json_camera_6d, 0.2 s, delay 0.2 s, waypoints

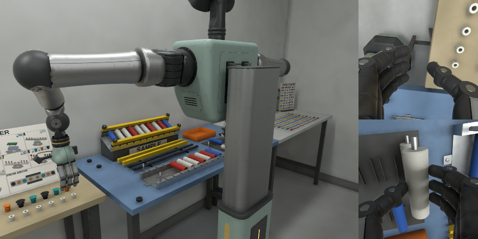R 325 102 1574, -13 98 13, -75 -1 -66, 27, tips 0 -23 144, 23 22 146, 0 22 146, -23 21 146. L -424 237 925, 4 98 19, -69 -11 72, 24, tips 0 22 145, 23 -20 147, 0 -20 147, -23 -20 147. Base. Camera 579, 0 -97 -23
{"right": {"position": [0.325, 0.102, 1.574], "rotation": [0.650, 0.186, -0.737, -0.748, -0.011, -0.663], "gripper": 0.027, "thumb": [0.000, -0.023, 0.144], "index": [0.023, 0.022, 0.146], "middle": [0.000, 0.022, 0.146], "ring": [-0.023, 0.021, 0.146]}, "left": {"position": [-0.424, 0.237, 0.925], "rotation": [-0.725, 0.163, -0.669, -0.688, -0.114, 0.717], "gripper": 0.024, "thumb": [0.000, 0.022, 0.145], "index": [0.023, -0.020, 0.147], "middle": [0.000, -0.020, 0.147], "ring": [-0.023, -0.020, 0.147]}, "base": [0.000, 0.000, 0.000]}

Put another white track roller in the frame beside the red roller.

{"right": {"position": [0.245, 0.108, 1.504], "rotation": [0.662, 0.175, -0.729, -0.746, 0.060, -0.663], "gripper": 0.012, "thumb": [0.000, -0.010, 0.140], "index": [0.023, 0.015, 0.144], "middle": [0.000, 0.016, 0.145], "ring": [-0.023, 0.015, 0.145]}, "left": {"position": [-0.425, 0.237, 0.926], "rotation": [-0.725, 0.163, -0.669, -0.688, -0.113, 0.717], "gripper": 0.025, "thumb": [0.000, 0.022, 0.145], "index": [0.023, -0.020, 0.147], "middle": [0.000, -0.020, 0.147], "ring": [-0.023, -0.020, 0.147]}, "base": [0.000, 0.001, -0.001]}
